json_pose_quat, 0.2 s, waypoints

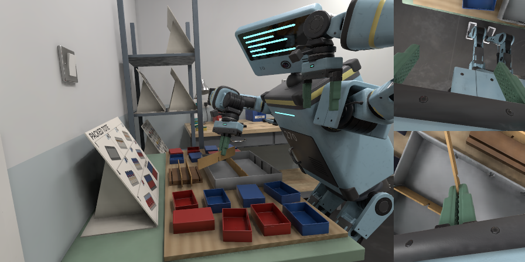R 443 49 112, 31 28 -91, 68 -74 0, 2. L 213 297 295, 0 0 -100, 0 -100 0, 110. Base. Camera 610 909 344, -8 -98 -16, -99 9 -5
{"right": {"position": [0.443, 0.049, 0.112], "rotation": [0.076, -0.910, -0.355, -0.200], "gripper": 0.002}, "left": {"position": [0.213, 0.297, 0.295], "rotation": [0.000, -1.000, 0.000, 0.000], "gripper": 0.110}, "base": [0.000, 0.000, 0.000]}

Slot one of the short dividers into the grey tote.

{"right": {"position": [0.409, 0.067, 0.111], "rotation": [0.046, -0.951, -0.222, -0.210], "gripper": 0.000}}
